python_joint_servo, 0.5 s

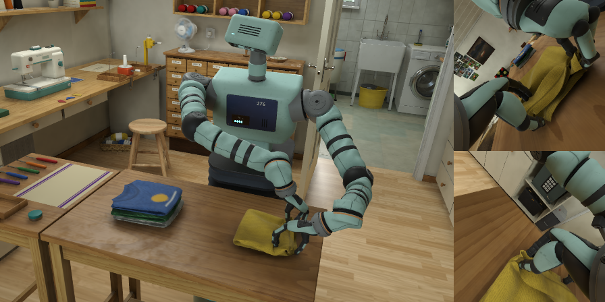R joints 98 3 -84 66 106 -60 9, 427 214 18, -1 -17 -98, 3 98 -17, 2, tips 11 27 105, 15 40 105, 3 43 106. L joints 49 40 -15 71 129 -108 -40, 552 215 23, -1 -24 -97, 3 97 -24, 46, tips 13 -12 104, 17 -70 104, 4 -70 105. Torso joints 190. Base. Camera 1459 247 689, -89 -22 -40, -26 96 5
right.servo_j([1.705, 0.057, -1.471, 1.148, 1.855, -1.041, 0.159])
right.gripper.move(0.002)
right.move_thumb(0.011, 0.027, 0.105)
right.move_index(0.015, 0.040, 0.105)
right.move_middle(0.003, 0.043, 0.106)
left.servo_j([0.849, 0.700, -0.258, 1.241, 2.253, -1.883, -0.694])
left.gripper.move(0.046)
left.move_thumb(0.013, -0.012, 0.104)
left.move_index(0.017, -0.070, 0.104)
left.move_middle(0.004, -0.070, 0.105)
torso.move(0.190)
base.move(0.000, 0.000, 0.000)

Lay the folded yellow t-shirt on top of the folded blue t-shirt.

right.servo_j([1.701, 0.057, -1.471, 1.146, 1.853, -1.039, 0.155])
right.gripper.move(0.000)
right.move_thumb(0.014, 0.046, 0.099)
right.move_index(0.016, 0.030, 0.101)
right.move_middle(0.003, 0.037, 0.103)
left.servo_j([0.849, 0.707, -0.248, 1.207, 2.283, -1.901, -0.717])
left.gripper.move(0.042)
left.move_thumb(0.012, -0.012, 0.104)
left.move_index(0.018, -0.067, 0.105)
left.move_middle(0.004, -0.067, 0.105)
